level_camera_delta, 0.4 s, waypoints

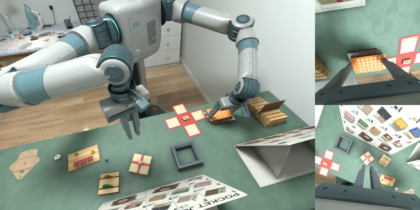R -102 448 307, -1 100 -2, -85 -2 -53, 18. L 313 662 565, -8 94 33, -97 0 -25, 119. Base. Camera 707, -3 72 70, 100 4 0

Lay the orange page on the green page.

R500500500 L500505501496500499496 B500500500
